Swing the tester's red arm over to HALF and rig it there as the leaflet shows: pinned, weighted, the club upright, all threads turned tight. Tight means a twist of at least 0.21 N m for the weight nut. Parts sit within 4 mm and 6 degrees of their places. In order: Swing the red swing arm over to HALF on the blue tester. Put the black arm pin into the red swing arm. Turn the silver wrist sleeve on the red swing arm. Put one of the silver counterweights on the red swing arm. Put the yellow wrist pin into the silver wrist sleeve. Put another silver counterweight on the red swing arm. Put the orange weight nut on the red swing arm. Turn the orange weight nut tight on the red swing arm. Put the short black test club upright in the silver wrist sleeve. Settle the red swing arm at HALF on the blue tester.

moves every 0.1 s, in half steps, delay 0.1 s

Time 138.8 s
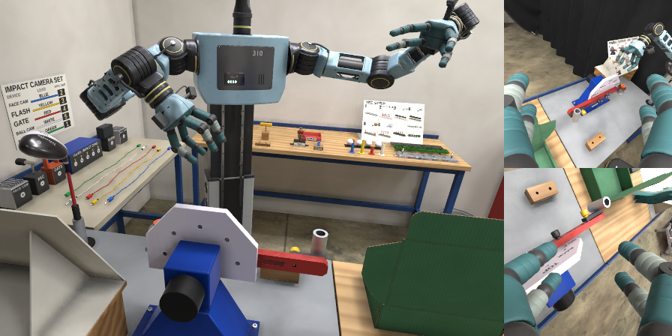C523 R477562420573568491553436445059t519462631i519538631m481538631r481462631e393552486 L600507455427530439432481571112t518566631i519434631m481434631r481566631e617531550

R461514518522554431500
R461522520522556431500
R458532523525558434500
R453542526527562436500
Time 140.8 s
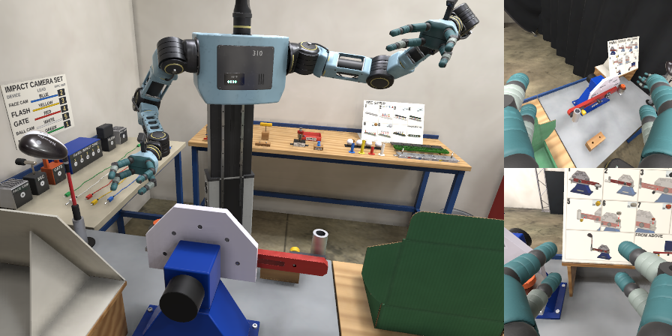C523 R419599446475517405403496524059t519462631i519538631m481538631r481462631e407572568 L600507455427530438432481571112t518566631i519434631m481434631r481566631e617531549

R420564545498580502500
R424568544498580502500
R428568545495580503500e592552457
R430570546495580503500
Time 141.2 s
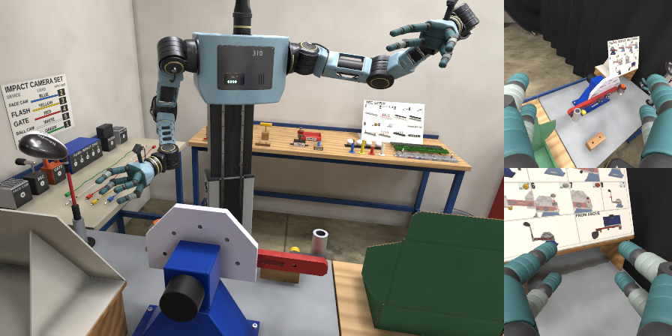C523 R405610453436515424423496564059t519462631i519538631m481538631r481462631e423580565 L600507455427530438432481571112t518566631i519434631m481434631r481566631e617531549

R432572546493580505500
R434576545492580506500
R438578545494578507500
R442578546494578507500
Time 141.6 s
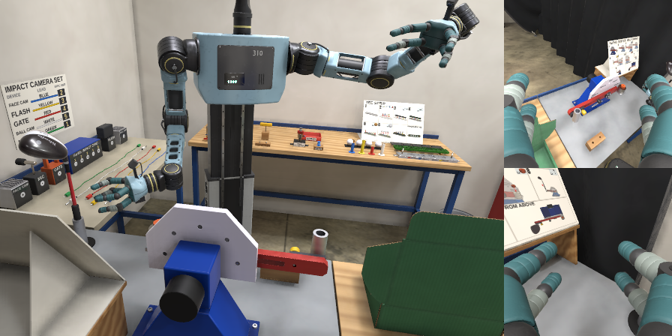C523 R392621461409509459458497591059t519462631i519538631m481538631r481462631e435588553 L600507455427530438432481571112t518566631i519434631m481434631r481566631e617531549

R444578547496578507500
R446578547497578505500
R448578548499578506500
R450576546499576506500
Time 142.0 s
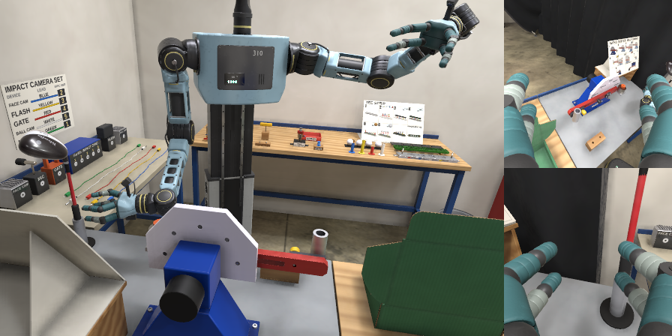C523 R382634470400503501501499600059t519462631i519538631m481538631r481462631e439592532 L600507455427530438432481571112t518566631i519434631m481434631r481566631e617531550

R458564540499566504500
R471548530498550502500
R483528519498532500500
R494514509
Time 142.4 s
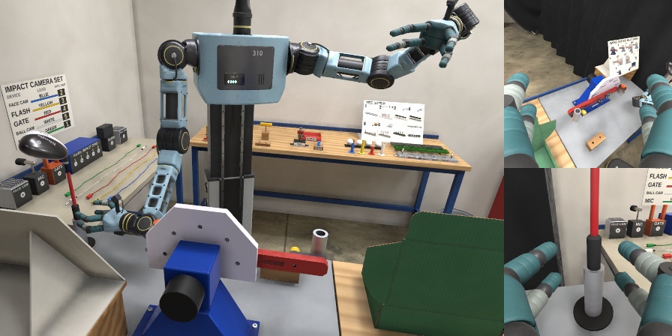C523 R375644477406499535535501594059t519462631i519538631m481538631r481462631e436589510 L600507454427530438432481571112t518566631i519434631m481434631r481566631e617531550

hold
hold
hold
hold
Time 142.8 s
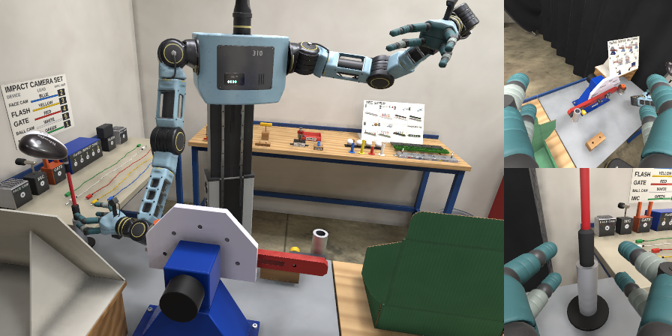C523 R375645478408500539539501592059t519462631i519538631m481538631r481462631e435588507 L600507455427530438432481571112t518566631i519434631m481434631r481566631e617531550

hold
hold
hold
R500500500
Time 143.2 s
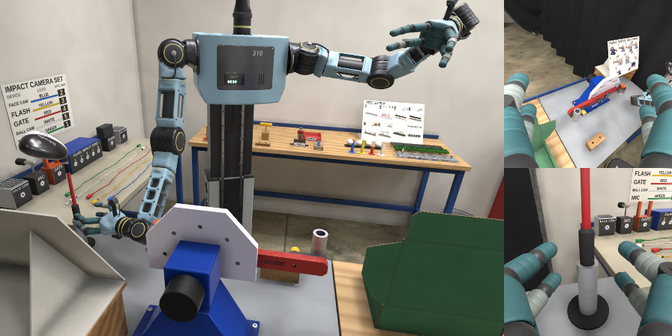C523 R375645478408500539539501592059t519462631i519538631m481538631r481462631e435588507 L600507455427530438432481571112t518566631i519434631m481434631r481566631e617531550

hold
hold
R498500502
hold
hold
